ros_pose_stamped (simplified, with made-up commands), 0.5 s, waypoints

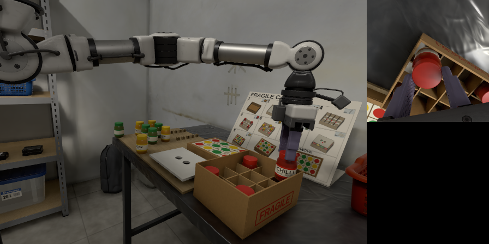R 770 -349 142, 0 0 -100, -73 -68 0, 40. Base. Camera 300 -546 302, 58 79 -22, 81 -58 6
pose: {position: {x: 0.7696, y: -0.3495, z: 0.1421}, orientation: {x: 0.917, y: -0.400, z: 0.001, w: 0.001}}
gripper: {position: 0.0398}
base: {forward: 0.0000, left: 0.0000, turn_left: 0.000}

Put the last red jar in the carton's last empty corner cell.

pose: {position: {x: 0.7696, y: -0.3495, z: 0.1255}, orientation: {x: 0.917, y: -0.400, z: 0.001, w: 0.001}}
gripper: {position: 0.0299}
